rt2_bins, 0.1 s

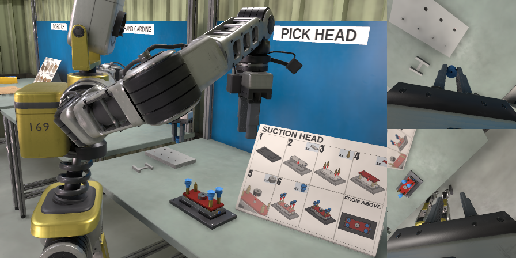R 379 -278 373, 0 0 -100, 0 -100 0, 40. L 344 420 135, 1 1 -100, 78 -63 0, 22. Base. Camera 133 -929 563, 19 94 -27, 98 -19 3

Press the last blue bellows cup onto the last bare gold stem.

0 128 128 128 128 128 128 161 129 109 128 128 128 127 255 128 128 128
